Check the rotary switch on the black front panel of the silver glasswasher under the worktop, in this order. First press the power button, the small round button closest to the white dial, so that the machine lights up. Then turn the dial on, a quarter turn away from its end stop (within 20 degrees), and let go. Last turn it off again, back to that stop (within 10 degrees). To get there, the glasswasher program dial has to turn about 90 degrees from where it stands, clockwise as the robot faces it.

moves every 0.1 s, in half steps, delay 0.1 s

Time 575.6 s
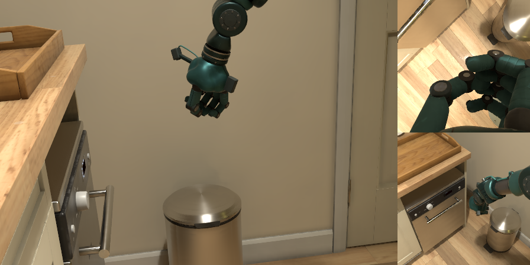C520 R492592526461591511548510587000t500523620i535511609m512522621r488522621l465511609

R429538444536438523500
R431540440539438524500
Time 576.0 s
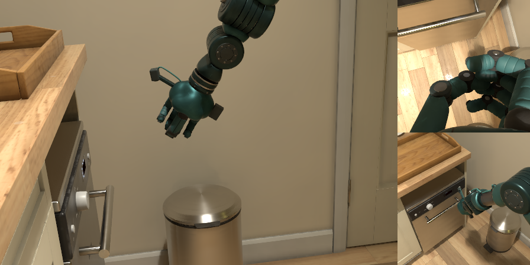C520 R479599516445582513512493599000t500523620i535511609m512522621r488522621l465511609

R449530429546442525500
R454530427548444526500
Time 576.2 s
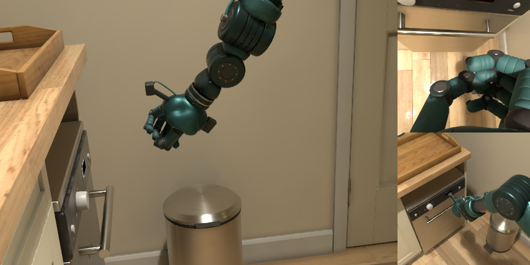C520 R472603507433573512487473595000t500523620i535511609m512522621r488522621l465511609

R461528425548446526500
R468526424548450526500
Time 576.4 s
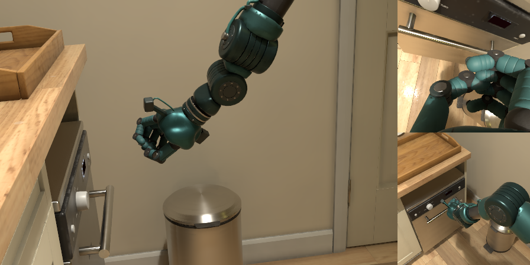C520 R468605502427568510476460588000t500523620i535511609m512522621r488522621l465511609

R475522425548454526500
R481520426548456526500
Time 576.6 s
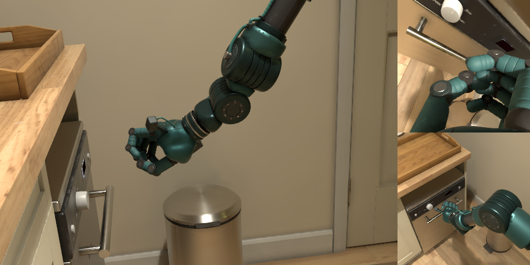C520 R464608492419558506463440571000t500523620i535511609m512522621r488522621l465511609

R488520429546460525500t500475521
R493518433544464524500
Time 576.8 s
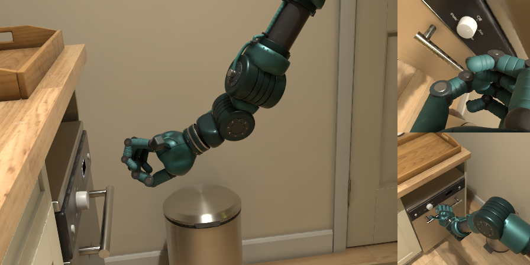C520 R462610484413550503459426554000t500523620i535511609m512522621r488522621l465511609

R498516436540468523500
R500514443537472521500
